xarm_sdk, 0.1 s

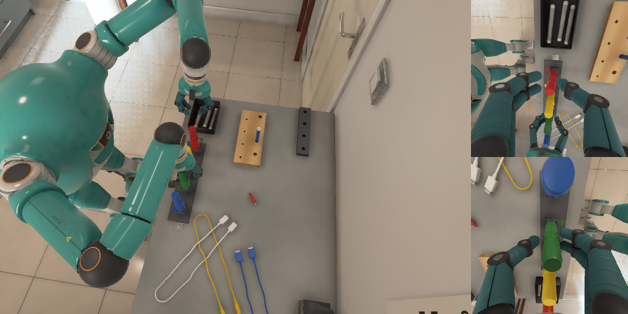R 440 -91 114, 0 0 -100, -100 -10 0, 31, tips 0 -24 146, 12 23 146, -12 24 147. L 438 101 198, -12 0 -99, 99 1 -12, 24, tips 0 21 146, 12 -20 146, -12 -21 146. Base. Camera 639 -433 948, -6 46 -89, 99 15 2
right.set_servo_cartesian([439.5, -91.4, 114.0, -179.9, 0.2, -84.4])
right.set_gripper_position(208)
right.move_thumb(0.0, -24.4, 145.7)
right.move_index(11.5, 23.3, 146.5)
right.move_middle(-11.5, 23.7, 146.5)
left.set_servo_cartesian([437.9, 101.5, 197.9, -172.8, -0.1, 90.3])
left.set_gripper_position(165)
left.move_thumb(0.0, 21.1, 145.5)
left.move_index(11.5, -20.4, 146.2)
left.move_middle(-11.5, -20.5, 146.2)
base.move(0.0, 0.0, 0.0)

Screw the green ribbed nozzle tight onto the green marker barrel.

right.set_servo_cartesian([438.8, -90.8, 114.0, -179.9, 0.2, -79.4])
right.set_gripper_position(211)
right.move_thumb(0.0, -25.4, 145.6)
right.move_index(11.5, 23.9, 146.5)
right.move_middle(-11.5, 23.5, 146.5)
left.set_servo_cartesian([437.9, 101.3, 198.4, -172.9, -0.1, 90.4])
left.set_gripper_position(166)
left.move_thumb(0.0, 21.4, 145.6)
left.move_index(11.5, -20.7, 146.0)
left.move_middle(-11.5, -20.4, 146.2)
base.move(0.0, 0.1, 0.0)
